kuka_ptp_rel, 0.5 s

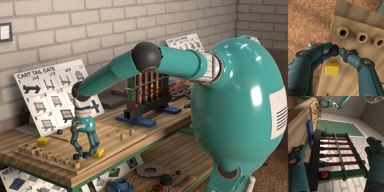R joints 68 79 -124 115 46 71 -10, 287 -174 963, 23 95 21, -24 -16 96, 126, tips 0 -75 146, 12 74 147, -12 74 147. L joints 86 113 -109 103 -77 59 15, 293 574 904, 1 0 -100, 97 25 1, 12, tips 0 13 145, 12 -16 146, -12 -16 146. Torso joints 487. Base. Camera -721 1568 1523, 58 -77 -28, -80 -60 -1

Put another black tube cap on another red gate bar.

L: PTP_REL {A1 4.40, A2 2.29, A3 8.56, A4 7.37, A5 -1.18, A6 11.57, A7 4.71}
L: GRIP(0.0)
